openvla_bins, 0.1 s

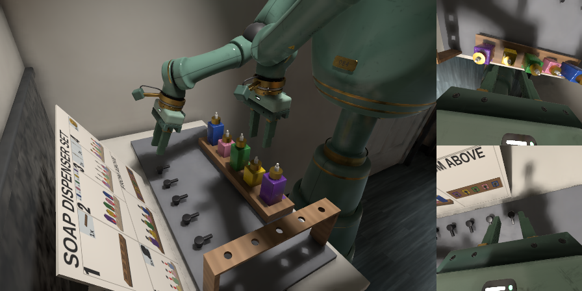R -170 2 694, -35 86 36, -48 -50 73, 38. L 103 -20 608, -5 84 54, -48 -49 73, 45. Base. Camera 493, 4 -84 -54

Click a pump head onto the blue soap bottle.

128 134 131 128 128 128 88 128 128 128 128 128 128 104 128 128 128
